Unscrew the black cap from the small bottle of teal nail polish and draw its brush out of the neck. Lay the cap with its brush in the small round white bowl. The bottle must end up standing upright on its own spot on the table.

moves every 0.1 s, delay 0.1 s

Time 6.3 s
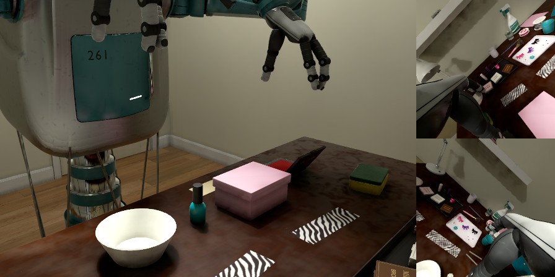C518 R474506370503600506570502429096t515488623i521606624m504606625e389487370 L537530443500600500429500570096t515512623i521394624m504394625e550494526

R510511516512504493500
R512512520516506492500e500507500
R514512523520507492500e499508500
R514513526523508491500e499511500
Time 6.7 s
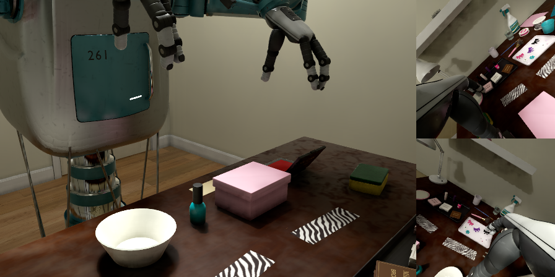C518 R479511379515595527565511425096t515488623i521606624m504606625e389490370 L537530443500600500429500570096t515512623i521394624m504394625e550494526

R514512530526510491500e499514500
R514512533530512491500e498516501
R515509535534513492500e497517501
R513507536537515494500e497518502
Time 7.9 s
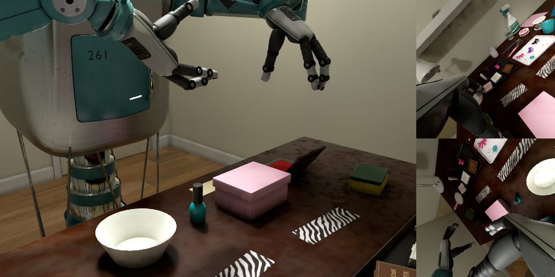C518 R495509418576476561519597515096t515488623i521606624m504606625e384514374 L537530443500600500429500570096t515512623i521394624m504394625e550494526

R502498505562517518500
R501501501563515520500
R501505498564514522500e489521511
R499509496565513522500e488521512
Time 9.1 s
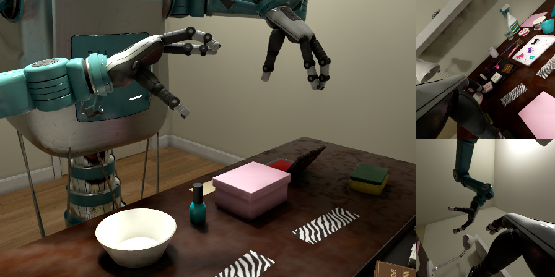C518 R491528410589545495544415528096t515488623i521606624m504606625e368535389 L537530443500600500429500570096t515512623i521394624m504394625e550494526

R490525494554510511500e487508513
R489525494551511510500e488508513
R489525495547511509500e488507512
R488525496543512508500e489505511
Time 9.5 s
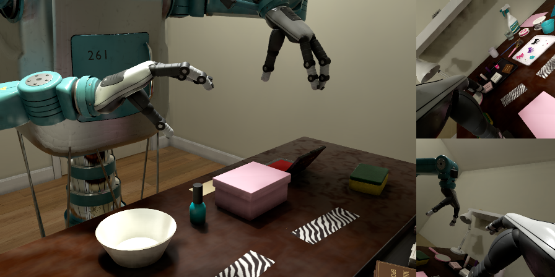C518 R486539409582553520556429458096t515488623i521606624m504606625e363539395 L537530443500600500429500570096t515512623i521394624m504394625e550495526

R488524497539512507500e490504510
R488523498536512506500e491504510
R489521498531511506500e492503509
R490518498527510505500e493502507
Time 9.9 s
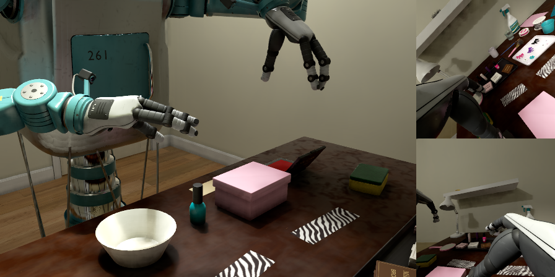C518 R481549408582547533551468420096t515488623i521606624m504606625e359540399 L537530443500600500429500570096t515512623i521394624m504394625e550494526

R490516499522509504500e494501506
R492514499518508503500e495501505
R493511500514506503500
R495508500510504502500
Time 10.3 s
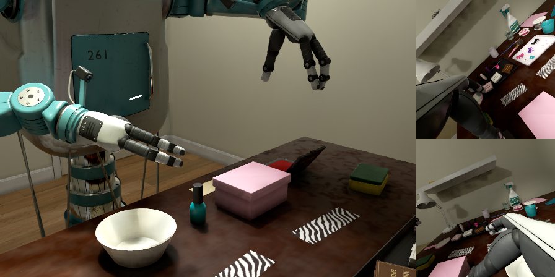C518 R478554408584541536542494409096t515488623i521606624m504606625e356541401 L537530443500600500429500570096t515512623i521394624m504394625e550494526

R497505500506503501500
hold
hold
R501501501500503500500t500501500i500499500m500498500 L494508496498501503500t500499500i500501500m500502500
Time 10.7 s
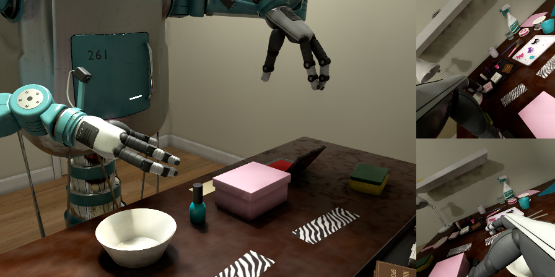C518 R477556408584540536539500408096t515488623i521606624m504606625e356541402 L537530443500600500429500570096t515512623i521394624m504394625e550494526

R503504503500506500500t500507501i500493501m500493500 L488518491495502506500t500493501i500507501m500507500
R505506507500510500500t500511501i500488501m500488500 L480529484492503509500t500489501i500512501m500512500
R507507509500513501500t500515501i500486501m500488500 L473536479491504512500t500485501i500514501m500512500
R507507511500515501500t500513500i500488500m500488500e519530536 L470540478490504513500t500487500i500512500m500512500
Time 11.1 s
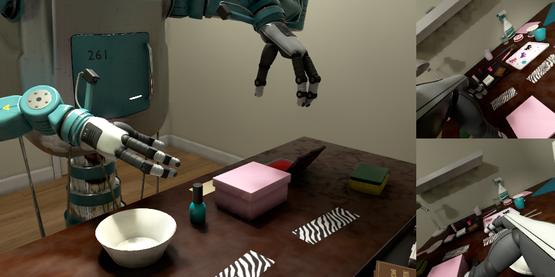C518 R479558410588541525527500404079t515500624i521593626m504595625e359550411 L528541436487599491432498573079t515500624i521407626m504405625e549503525

R507506511500516500500t500512500i500489500m500488500e519527539 L470539478489504513500t500488500i500511500m500512500
R506506512500516500500t500513500i500489500m500488500e519524541 L469539478488504513500t500494500i500510500m500512500
R504507511500515500500t500513500i500488500m500488500e518520542 L469539479488504514500t500494500i500504500m500505500
R503509509500515500500t500503500i500499500m500499500e516516541 L469539480488504514500t500496500i500503500m500504500
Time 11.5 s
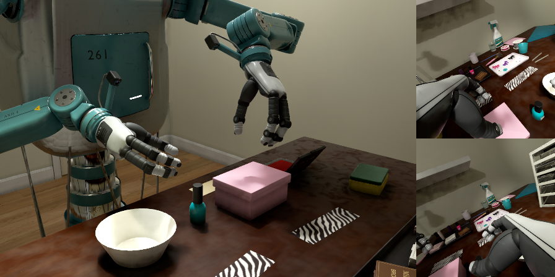C518 R481560414591541504505500400048t515516625i521578626m504579625e367560428 L515557426468592477437498578055t515489624i521419626m504419625e545516524

R502510508500515500500t501514498i500491499m500495499e516512539 L470537480488505515500t499500500i500501500m500501500
R500512506499515500500t500501500i500496500m500495500e514508535 L473532483488505515500t500494499i500506499m500504499
R498513502499515500500t500501500m500495500 L478527486488504515500t500499500i500501500m500501500
R497512500500512500500t500505499i500496499 L485519491489503512500t500494500i500503500m500502500
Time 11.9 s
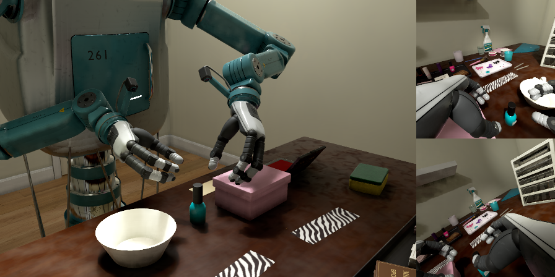C518 R481565415590541484483499402038t515521624i521573626m504574625e373564443 L502571418448578465443498582047t515485624i521423625m504422625e539529524

R497510499501508500500t500499500i500501500m500499500 L492511495492502509500t500501500i500498500m500499500
R498506498500505500500 L497504498496501505500m500499500
hold
hold
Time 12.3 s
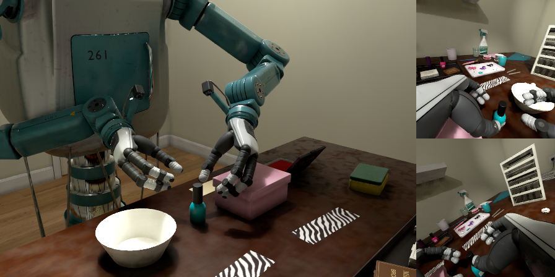C518 R481568414588541476474500403038t515521624i521573625m504573625e374564447 L500573417441571461445500583049t515485624i521421625m504421625e537532525

L500500500
hold
R504503500 L497504498
R512507498 L492511495
R519511496 L488518492
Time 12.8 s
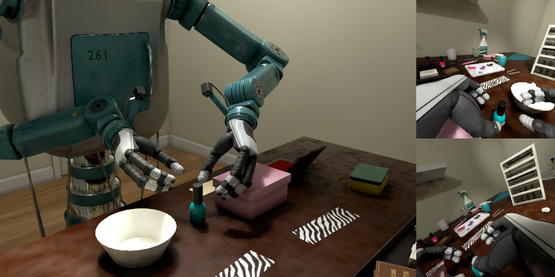C518 R483569414588541477475500403038t515520624i521574626m504573625e376564447 L498575416441571461445500583049t515486624i521421625m504421625e536534524

R522513494 L487521490
R520512495 L488519491
R514508497 L491513493
R507504499 L495507497
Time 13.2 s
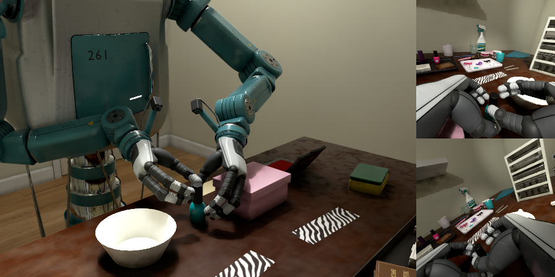C518 R491574412588541476475499403038t515520624i521574626m504573625e383566447 L494583412441571461445500583049t515486624i521421625m504421625e531539520

hold
L500501500
R500500500
hold
Lt500497500i500503500m500502500
Lt500491500i500508500m500508500
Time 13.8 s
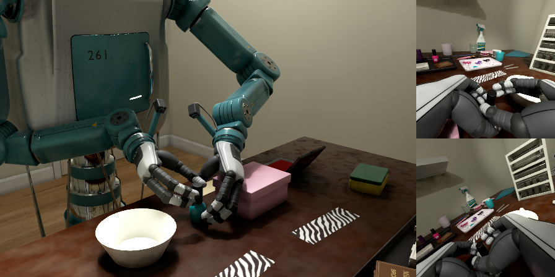C518 R491574412588541477475500403038t515520624i521574626m504573625e384566447 L493583412441571461445500583049t515486624i521421625m504421625e531540520

Lt500488500i500512500m500512500
Lt500489500i500512500m500512500
Lt501500500i500501500m500501500
Lt501492498i500505498m500502499
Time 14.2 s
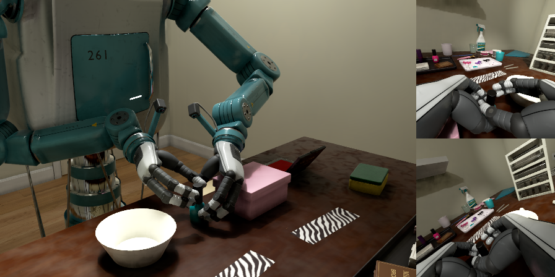C518 R491574412588541477475500403038t515520624i521574626m504573625e384566447 L493583412441571461445500583026t515474624i521433625m504433625e531540520

Lt502478493i499514495m500506497
Lt503465486i499523492m500513496
Lt504467486i499523492m500512496
L500502500t504467486i499523491
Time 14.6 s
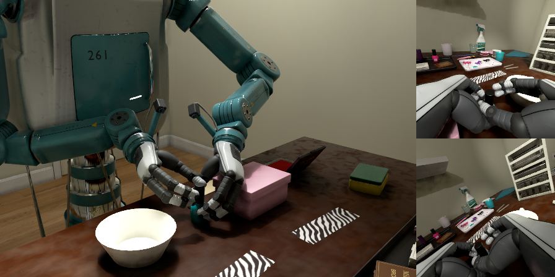C518 R491574412588541477475500403038t516520624i521574626m504573625e384566447 L493583412441571461445500583021t515471623i521435624m504434624e531540520

L500504500m501512496
Rt499500500 L500505500t503468487m501511496
Lt503470488i499521492m501510496
Lt502472489i499519493m500509497
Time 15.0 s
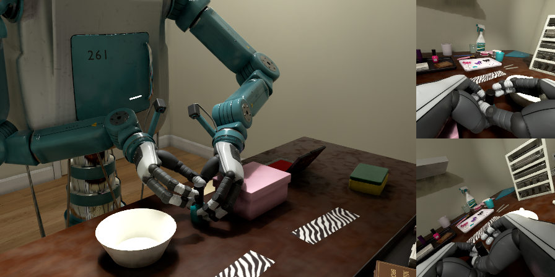C518 R491574412588541477475500403038t515520624i521574626m504573625e384566447 L493584412441570461445500583021t516471623i521435624m504435624e530540520

Lt502474490i500517494m500508497
Lt502475491
L500503501t501487497i500509498m500504499
R501501499t499499501 L500501501t499500500i499500500m501500500e503497499
L500500501t500501500i499499500m500499500
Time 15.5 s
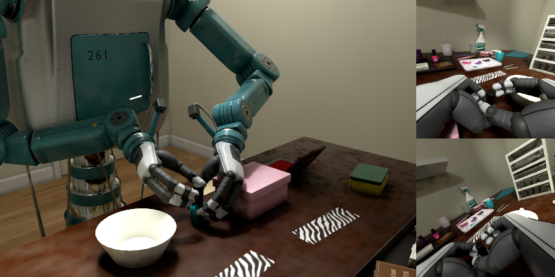C518 R491574412588541477475500403038t515520624i521574626m504573625e384566447 L493584412441571461445500583023t516472624i521434625m504434624e531539520

L501500501t500501500i499499500m500499500
R501500500 L502499501t500501500i499499500m500498500
Lt500502500i499498500m500498500
Rt500501499 Lt499506500i500494500m500494500
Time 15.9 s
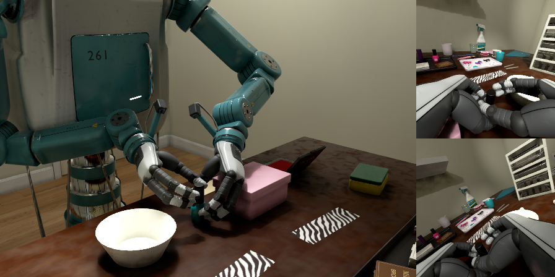C518 R492575412588541477475500403039t515520625i521574626m504573625e384566447 L494583412441571461445500583027t516474624i520432625m504432624e532539520

Lt499507500i501494500m500496500
Lt499504500i501497500
hold
R500500501 L501500501t500499500
R501500501 L502500502m500500501
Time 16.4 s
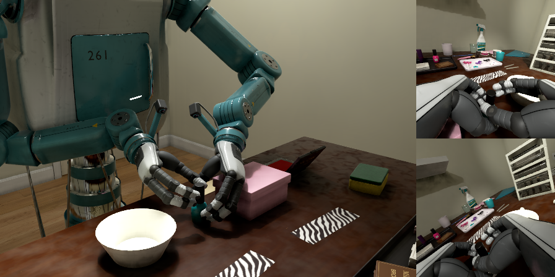C518 R492575412588541477475500403038t515521624i521574626m504573625e384566447 L494583412441571461445500583037t515480624i521427625m504428625e532539520

hold
L500500501
hold
hold
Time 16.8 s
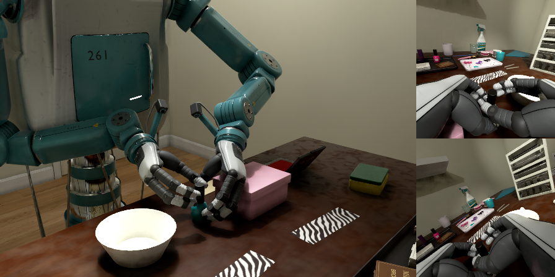C518 R492575412588541477475500403038t515521624i521574626m504573625e385566447 L494583413441571461445500583036t515479624i521427625m504428625e532539521

hold
Lt500495500i500505500m500505499
Lt500491501i500510501m500505500
Lt500496500i500504500m500505500
Li500505500m500505500
Lt500493498i500507498m500502499
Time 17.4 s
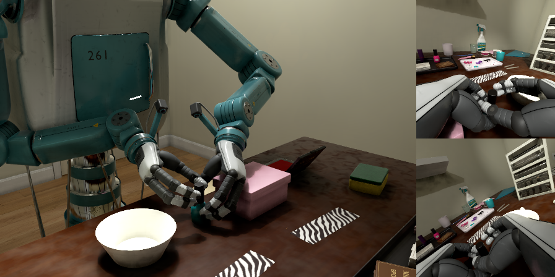C518 R492575412588541477475500403038t515521624i521574626m504573625e385566447 L494583413441571461445500583026t515474625i521433626m504433625e532539521

Lt502479494i499516496m500505498
Lt504466487i499522492m500508496
Lt504464485i499524490m500510496
L500501500t504467486
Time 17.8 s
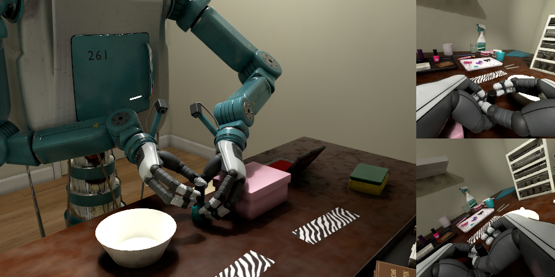C518 R492575412588541477475500403038t515521624i521574626m504573625e385566447 L494583413441571461445500583021t515471624i522435626m504435624e532539521

L500503500t504469488i498522491
L500505500t504472490i497520493m501508497
Lt503475492i498518494m501507498
Lt502478493i499516495m501506499
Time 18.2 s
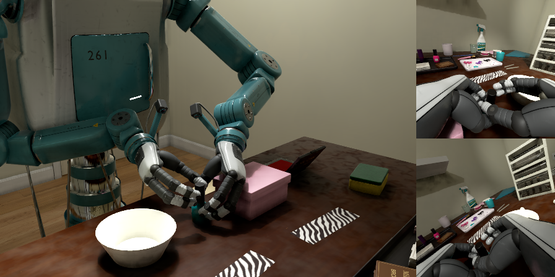C518 R492575412588541477475500403038t515521624i521574626m504573625e385566447 L494584413441570461445500583021t516472624i521435626m504435624e532539520

Lt501480494i499515495m500505499
Lt501481494i499514495
Rt500502500i500497500m500498500 Lt501483495i499513496m500504498
Rt500508500i500491500m500492500
R501500501t500511500i500487500m500488500 Lt501480494i499515495m500505498
Rt500511500i500489500m500489500 Lt501477493i499517495
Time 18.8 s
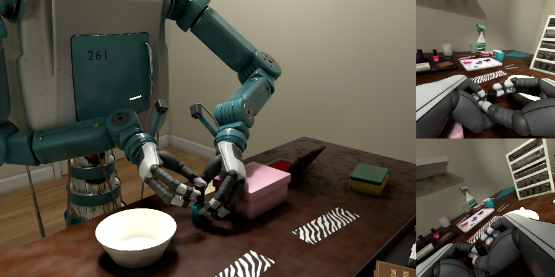C518 R492575412588541477475500403028t515525624i521568626m504568625e385566447 L494584413441570461445500583022t516472624i521435626m504435624e532539520

Rt500503500m500495500 Lt502476492i499518494m500506498
Rt500503500i500499499m500497500
Rt501501499i500496498m500499499 Lt501476492
Rt501506498i500494498m500498499 Lt501477492
Rt502515495i499488497m500495498
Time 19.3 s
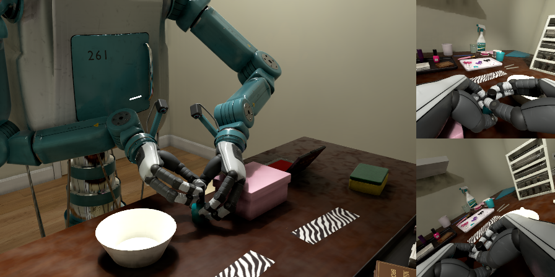C518 R492575412588541477475500403014t515532624i521560625m504561625e385566447 L494584413441570461445500583021t516472624i521435626m504435624e532539520

Rt503527489i499481492m500491496
Rt504534484i498475489m500488495
hold
Rt504534484i497475489m501488495
Ri496475488
R500500499500496500500
R500500498500489500500e486498478
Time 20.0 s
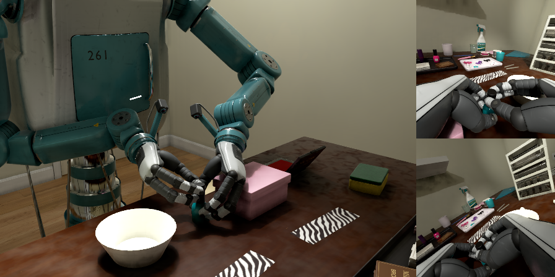C518 R492575413588541477475500403011t515534624i522559626m504559625e384566446 L494584413441570461445500583021t516472624i521435626m504435624e532539520

R500500496500484500500
R500500496500482500500
R500500497500481500500
R501500497500481500500
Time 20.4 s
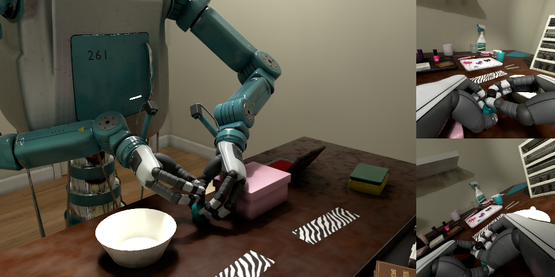C518 R492575412591541497497500400011t516533624i523559625m504558624e377563433 L494584413441570461445500583021t516472624i521435626m504435624e532539521

R500500497500482500500t504535482m501490495 Lt499478492i499517494m501505499
R500499498500482500500e487485460
R501499498500481499500
R501500497500481499500 Lt499475492m500504500
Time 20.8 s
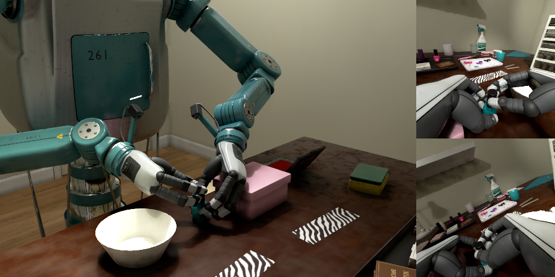C518 R492575412589541521523500403011t517533624i523558625m505558624e372558417 L495584413441570460444500583022t517473624i521436625m504436624e532539521

R501500497501481500500 L499503500500501500500
R501500497501482500500
R502500497500482500500
R502500498500481500500m500491497 Lt498477493i499515495m500503499
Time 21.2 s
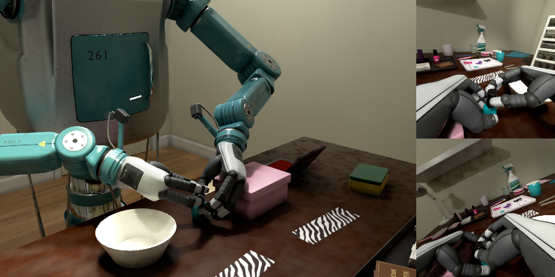C518 R492575412580541543548500412010t516533624i523558625m505558624e371549402 L494584413441570461445500583022t516473624i521436625m504436624e532539521

R502500497500481500500 Lt498478493i499514496
R502500497500482500500 Lt499479494
R501500497500486500500 Li499513496m501503499
Lt499480494
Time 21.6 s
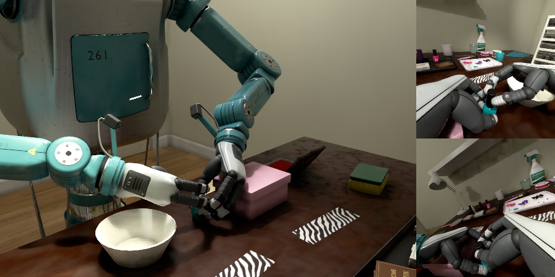C518 R493575411566541563569500427011t516533624i523559625m505559624e375538389 L494584413441570461445500584022t515473624i521436626m504435624e532539520

hold
Lt499481494
Lt499480494
Rt503526489i497480491m500492496 Li499514495
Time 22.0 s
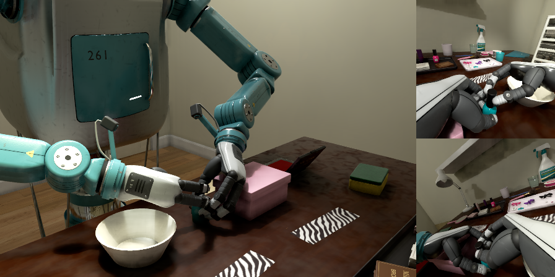C518 R492575411564541565571500430010t516534623i523559626m505559625e376537388 L494584413441570461445500584022t515472624i521436626m505435624e532539520

Rt501509497i499493498m500497499 Lt499479493
Rt500499500i499501500m500501500
Rt500499500i499502500 Lt500478493i500515495m500504499
Rt500499500i500502500m500502500 Lt500477493i500516495m500505499
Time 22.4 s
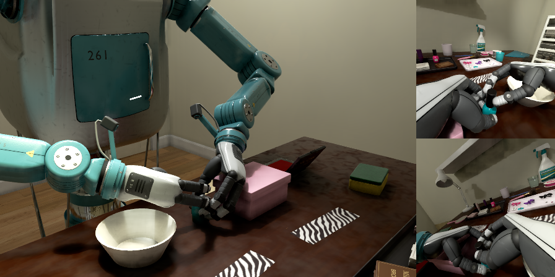C518 R492575411564541565571500430015t516531624i523561626m505561625e376537388 L494584413441570461445500584022t515472624i521435625m505435624e532539520

Rt500499500i500502500m500502500 Lt500476492
Rt500495500i500506500m500506500 Lt500477492
Rt500491500i499509499m500510500
Rt500493500i498507499m499508500 Lt500479493
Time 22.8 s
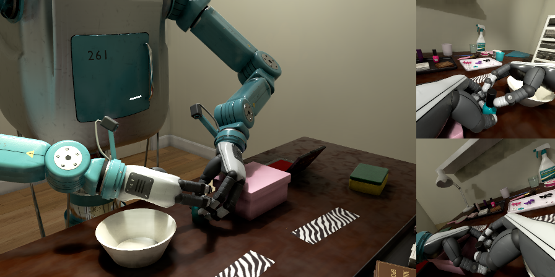C518 R492575411564541565571500430025t516526624i523567626m505566624e376537388 L494584413441570461445500584021t515472624i522435626m505434625e532539520

Rm499506501
R501500499500500501500i499501500m499506501
R502499500496501507500m499506502
R502498501491503512500t500500501m499506502
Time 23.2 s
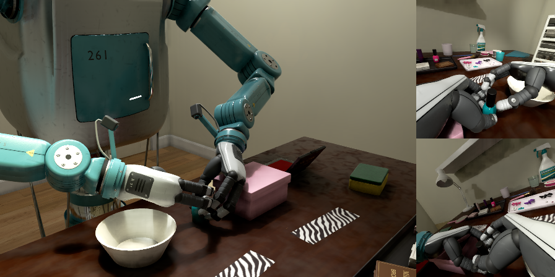C518 R493574411563544564571501429032t515523624i522571625m504568624e377535386 L494584413441570461445500584022t515472624i522435626m505434625e532539520

R502498501488504515500m499507502
R502498501487504516500e521479483
R502498501487504517500 Lt500480494i498515495
R502498501488504517500
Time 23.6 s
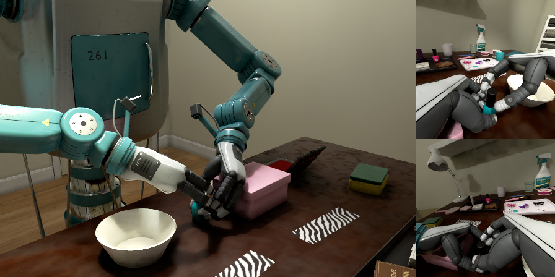C518 R493574411554567550566503425034t515523625i522571625m504572625e384527380 L494584413441570461445500584022t515472624i522435626m505434625e532539520

R502498502488504517500m500503501
R503498503488504516500
R503498503488503516500m500498500
R503498502488503516500m500496499
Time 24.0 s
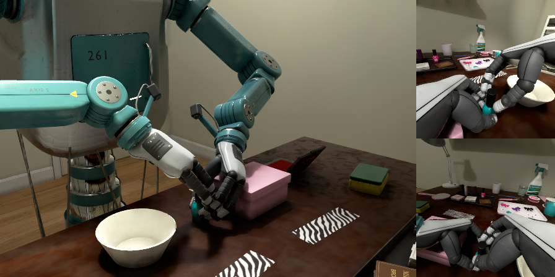C518 R493574412539586534561504421035t515523625i522571625m504575626e396524379 L494584413441570461445500584022t515472624i521435626m504434625e532539520

R503498502488504516500e539491502
R503499502488504516500
R503498502487504516500
R503499502488504517500
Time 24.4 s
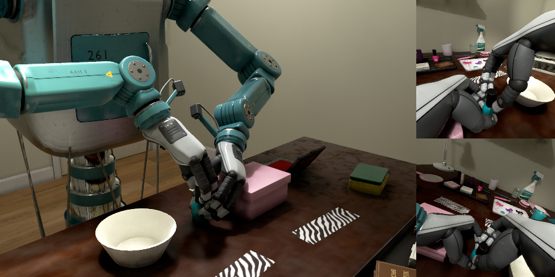C518 R493574412520597516555502417033t515523625i522571625m504571625e412521381 L494584413441570461445500584022t515472624i521435626m504434625e532539520

R504499502488504516500
R504499502489507515500
R502500501493523510500e537502522
R501501501498541505500e536504526
